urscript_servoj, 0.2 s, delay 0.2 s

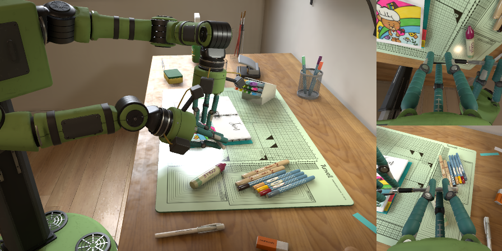R joints 67 -15 -76 52 -127 29 -28, 581 306 115, 45 77 -46, 83 -17 52, 15. L joints 67 62 -58 88 89 -99 -64, 484 357 111, -2 -17 -99, 100 5 -3, 25. Torso joints 629. Camera 998 -246 544, -60 63 -49, 73 68 -1
servoj([1.1631, -0.2620, -1.3243, 0.9055, -2.2234, 0.5042, -0.4893]) # right
rq_move(217) # right
servoj([1.1708, 1.0902, -1.0081, 1.5368, 1.5463, -1.7239, -1.1130]) # left
rq_move(192) # left
set_torso([0.629])

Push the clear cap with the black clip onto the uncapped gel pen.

servoj([1.1632, -0.2616, -1.3243, 0.9057, -2.2217, 0.5039, -0.4907]) # right
rq_move(254) # right
servoj([1.2019, 1.0153, -1.0143, 1.4616, 1.5143, -1.7345, -1.1200]) # left
rq_move(253) # left
